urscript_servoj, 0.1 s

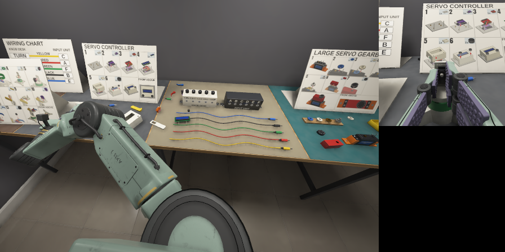R joints -46 102 -127 69 -146 103 119, 649 599 73, 100 0 1, 0 -100 -1, 11. Torso joints 573. Base. Camera 234 8 481, 66 7 -75, 10 -99 0
servoj([-0.8063, 1.7836, -2.2159, 1.2044, -2.5510, 1.7937, 2.0838])
rq_move(231)
set_torso([0.573])
set_base([0.000, 0.000, 0.0000])

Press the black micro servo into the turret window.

rq_move(205)
set_base([0.000, 0.000, -0.0002])
